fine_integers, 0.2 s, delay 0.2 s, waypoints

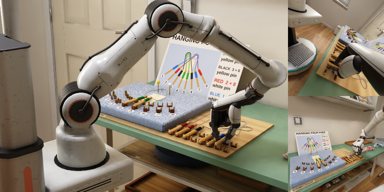R 540 -152 40, -12 0 -99, -19 98 2, 0, tips 21 54 176, 22 84 177, 10 64 89, -14 60 80, -31 60 72. Camera -602 -1124 713, 60 73 -33, 78 -63 0
54029,-15208,4027,2855,-30088,-135,0,2097,5409,17629,2236,8364,17749,964,6375,8862,-1422,6047,7978,-3103,5970,7234

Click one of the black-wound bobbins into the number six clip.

54055,-15297,5035,2851,-30021,-96,2,2225,6768,17205,2430,7070,17290,958,6374,8845,-1507,6182,7894,-3011,5907,7197
